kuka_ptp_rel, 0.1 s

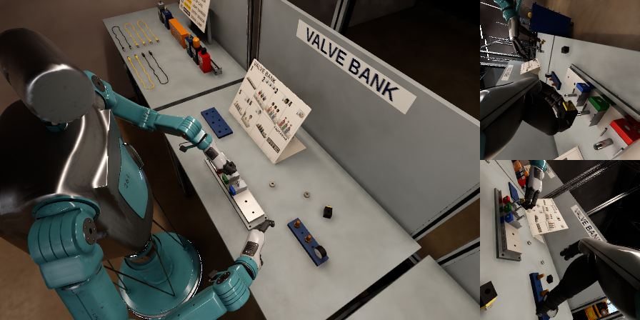R joints 5 39 1 111 76 -52 -56, 480 -260 173, 50 18 -84, 45 78 44, 96, tips 15 -12 123, 21 106 124, 4 106 125. L joints 23 26 -40 121 24 -67 -35, 451 83 132, 56 15 -82, -25 97 0, 22, tips 16 -29 124, 23 -66 125, 6 -66 125. Torso joints 409. Base. Camera 328 -525 977, 16 59 -79, 97 -26 0

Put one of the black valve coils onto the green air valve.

L: PTP_REL {A1 0.17, A2 0.13, A3 0.00, A4 -0.23, A5 0.54, A6 0.02, A7 -0.24}
L: GRIP(7.5)
